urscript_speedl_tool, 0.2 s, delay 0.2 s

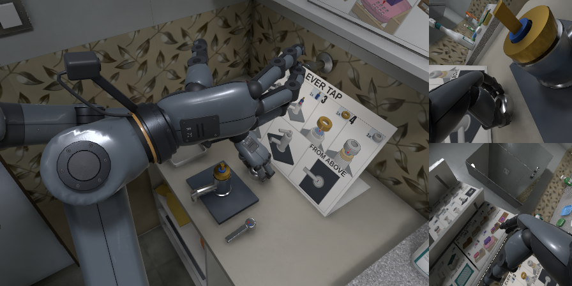R 37 200 344, 33 -7 94, 94 -2 -33, 96, tips 17 -13 122, 29 106 123, 6 107 125, -18 107 121. L 125 759 622, 22 95 20, -69 1 73, 44, tips 16 -17 123, 26 -77 125, 6 -77 125, -13 -40 63. Camera 780, 0 72 70, 100 0 0

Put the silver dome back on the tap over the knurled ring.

speedl(in_tool([0.000, 0.000, 0.000, 0.00, 0.00, 0.00]), a=5) # right
rq_move(0) # right
set_thumb([0.000, 0.000, 0.000]) # right
set_index([0.000, 0.000, 0.000]) # right
set_middle([0.000, 0.000, 0.000]) # right
set_ring([0.000, 0.000, 0.000]) # right
speedl(in_tool([-0.023, 0.001, -0.079, 0.00, 0.00, 0.00]), a=5) # left
rq_move(179) # left
set_thumb([0.000, 0.000, 0.000]) # left
set_index([0.000, 0.000, 0.000]) # left
set_middle([0.000, 0.000, 0.000]) # left
set_ring([0.000, 0.000, -0.007]) # left
